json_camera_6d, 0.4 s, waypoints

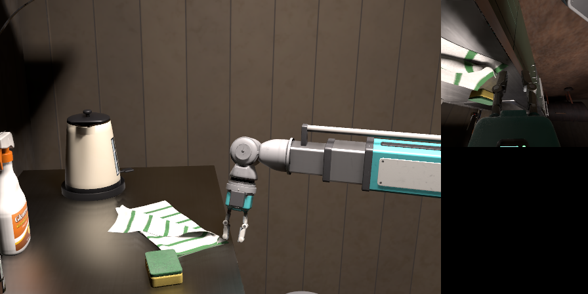R 31 204 1210, -16 99 0, 97 15 -20, 23. Camera 1486, 0 -96 -30
{"arm": {"position": [0.031, 0.204, 1.210], "rotation": [0.200, 0.035, 0.979, 0.967, 0.153, -0.203], "gripper": 0.023}}

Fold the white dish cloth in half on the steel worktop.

{"arm": {"position": [0.013, 0.186, 1.208], "rotation": [0.110, -0.115, 0.987, 0.848, 0.530, -0.033], "gripper": 0.023}}
